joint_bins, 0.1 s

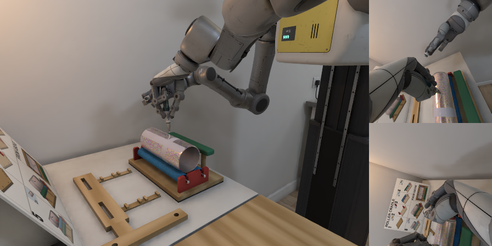R joints -8 16 -14 131 24 -50 108, 545 -163 210, 47 88 -5, 73 -42 -53, 4, tips 17 40 134, 26 60 135, 7 60 135, -11 46 60. L joints 73 40 -95 126 27 -60 74, 507 -41 184, 4 2 -100, -69 73 -2, 2, tips 17 -40 133, 26 -57 135, 6 -59 136, -11 -47 60. Torso joints 822. Base. Camera 633 617 351, -25 -93 -28, -97 26 1

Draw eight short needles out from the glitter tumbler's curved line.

128 128 128 128 128 128 128 0 128 128 128 128 128 128 128 128 128 128 128 128 128 127 127 129 125 124 129 0 128 128 128 128 128 128 128 128 128 128 128 128 128 128 128 128
